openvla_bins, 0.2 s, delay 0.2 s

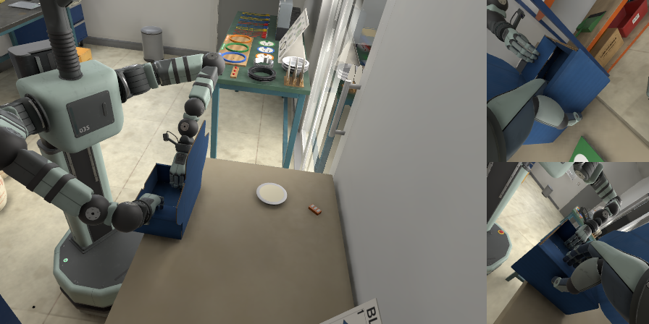R -274 156 947, -5 60 80, 17 -78 60, 35, tips 14 17 104, 18 63 105, 3 66 104, -10 71 103. L -235 75 1147, -9 79 61, 16 -59 79, 18, tips 13 -23 105, 17 -54 104, 3 -52 104, -10 -50 102. Base. Camera 1628, 9 -78 -62

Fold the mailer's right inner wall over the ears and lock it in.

127 134 130 117 127 128 91 128 134 127 128 126 128 128 128 128 128 123 128 128 128 128 128 128 128 10 128 128 128 128 128 128 128 128 128 128 128 128 128 128 128
